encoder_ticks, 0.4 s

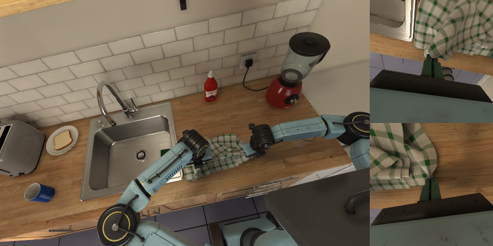R joints 94 17 -96 101 -89 84 -105, 405 -11 949, 3 0 -100, 16 -99 0, 3. L joints 122 55 -110 118 107 -88 59, 382 252 1058, 1 2 -100, 0 -100 -2, 3. Torso joints 271. Camera 145 257 1773, 53 1 -85, -18 -98 -13
3115,2237,951,3192,1035,3002,848,3,3434,2678,791,3386,3268,1046,2714,3,271

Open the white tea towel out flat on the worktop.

3160,2267,984,3231,1064,3035,870,0,3465,2700,814,3376,3270,1015,2692,6,271
